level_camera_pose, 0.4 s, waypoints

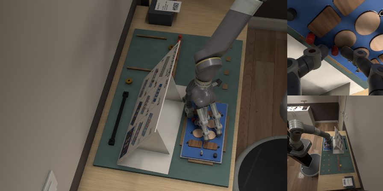R 136 1433 1022, -13 98 -15, 56 -5 -83, 20, tips 0 -24 176, 30 110 168, 0 20 177, -30 110 168. Base. Camera 1487, -3 78 62, 100 4 0
R534858505487598485556495417020t500500500i500500500m500500500r500500500 B500500500

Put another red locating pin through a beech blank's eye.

R534856506488598485555494417021i500505497r500505496
